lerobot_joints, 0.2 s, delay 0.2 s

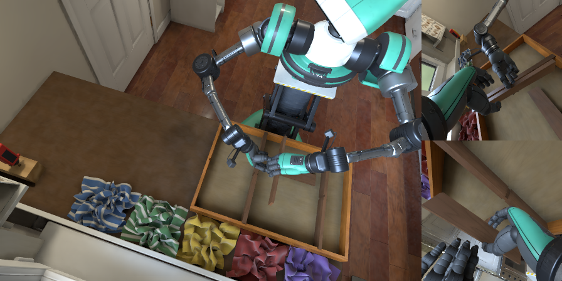R joints 47 51 -48 102 104 -62 118, 484 -50 864, -1 100 0, 0 0 -100, 44, tips 16 13 124, 23 73 126, 6 73 125, -10 43 56, -22 42 51. L joints 90 25 -76 84 100 -68 -35, 521 -40 926, 0 0 -100, 0 100 0, 49, tips 15 -15 124, 21 -79 125, 4 -79 125, -12 -80 122, -28 -82 109. Torso joints 202. Base. Camera 943 -235 1764, -47 -8 -88, -30 95 7
{"right_j1.pos": 47.4, "right_j2.pos": 50.5, "right_j3.pos": -48.3, "right_j4.pos": 102.5, "right_j5.pos": 104.2, "right_j6.pos": -62.1, "right_j7.pos": 118.1, "right_grip.pos": 46, "right_thumb_x.pos": 15.8, "right_thumb_y.pos": 13.5, "right_thumb_z.pos": 124.5, "right_index_x.pos": 23.2, "right_index_y.pos": 72.9, "right_index_z.pos": 125.5, "right_middle_x.pos": 6.4, "right_middle_y.pos": 72.5, "right_middle_z.pos": 125.1, "right_ring_x.pos": -10.1, "right_ring_y.pos": 42.7, "right_ring_z.pos": 55.7, "right_little_x.pos": -21.9, "right_little_y.pos": 41.7, "right_little_z.pos": 50.8, "left_j1.pos": 90.2, "left_j2.pos": 25.4, "left_j3.pos": -75.5, "left_j4.pos": 84.3, "left_j5.pos": 100.5, "left_j6.pos": -68.2, "left_j7.pos": -35.1, "left_grip.pos": 51, "left_thumb_x.pos": 15.1, "left_thumb_y.pos": -14.8, "left_thumb_z.pos": 124.1, "left_index_x.pos": 21.0, "left_index_y.pos": -79.2, "left_index_z.pos": 125.2, "left_middle_x.pos": 4.0, "left_middle_y.pos": -79.0, "left_middle_z.pos": 125.2, "left_ring_x.pos": -12.4, "left_ring_y.pos": -80.1, "left_ring_z.pos": 121.8, "left_little_x.pos": -27.6, "left_little_y.pos": -81.9, "left_little_z.pos": 109.1, "t1.pos": 201.6, "forward.pos": 0.0, "left.pos": 0.0, "turn_left.pos": 0.0}

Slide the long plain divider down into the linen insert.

{"right_j1.pos": 47.4, "right_j2.pos": 50.6, "right_j3.pos": -48.3, "right_j4.pos": 102.5, "right_j5.pos": 104.2, "right_j6.pos": -62.1, "right_j7.pos": 118.1, "right_grip.pos": 30, "right_thumb_x.pos": 16.9, "right_thumb_y.pos": 40.5, "right_thumb_z.pos": 119.5, "right_index_x.pos": 22.0, "right_index_y.pos": 59.6, "right_index_z.pos": 122.5, "right_middle_x.pos": 5.9, "right_middle_y.pos": 60.6, "right_middle_z.pos": 121.2, "right_ring_x.pos": -10.3, "right_ring_y.pos": 42.7, "right_ring_z.pos": 55.6, "right_little_x.pos": -21.3, "right_little_y.pos": 41.0, "right_little_z.pos": 51.4, "left_j1.pos": 90.0, "left_j2.pos": 25.8, "left_j3.pos": -77.0, "left_j4.pos": 84.4, "left_j5.pos": 100.8, "left_j6.pos": -66.7, "left_j7.pos": -35.8, "left_grip.pos": 51, "left_thumb_x.pos": 14.8, "left_thumb_y.pos": -14.4, "left_thumb_z.pos": 124.2, "left_index_x.pos": 21.0, "left_index_y.pos": -78.8, "left_index_z.pos": 125.4, "left_middle_x.pos": 4.0, "left_middle_y.pos": -79.8, "left_middle_z.pos": 124.9, "left_ring_x.pos": -12.4, "left_ring_y.pos": -79.9, "left_ring_z.pos": 121.8, "left_little_x.pos": -27.7, "left_little_y.pos": -82.8, "left_little_z.pos": 109.1, "t1.pos": 201.5, "forward.pos": 0.0, "left.pos": 0.0, "turn_left.pos": 0.0}
